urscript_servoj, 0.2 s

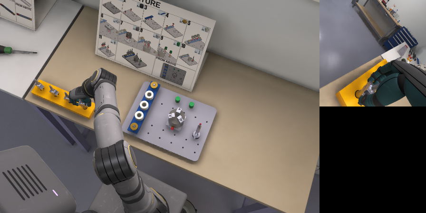R joints -72 17 -30 106 54 53 -94, 284 374 68, 0 0 -100, -30 96 0, 29, tips 13 17 106, 18 60 106, 3 59 105. Torso joints 475. Base. Camera 9 -63 1126, 34 16 -93, 44 -90 1
servoj([-1.2610, 0.3002, -0.5242, 1.8548, 0.9456, 0.9324, -1.6486])
rq_move(162)
set_thumb([0.013, 0.017, 0.106])
set_index([0.018, 0.060, 0.106])
set_middle([0.003, 0.059, 0.105])
set_torso([0.475])
set_base([0.000, 0.000, 0.0000])

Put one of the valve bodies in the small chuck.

servoj([-1.2710, 0.2444, -0.5407, 1.8208, 0.8717, 0.9810, -1.5642])
rq_move(210)
set_thumb([0.014, 0.030, 0.104])
set_index([0.018, 0.053, 0.105])
set_middle([0.003, 0.053, 0.103])
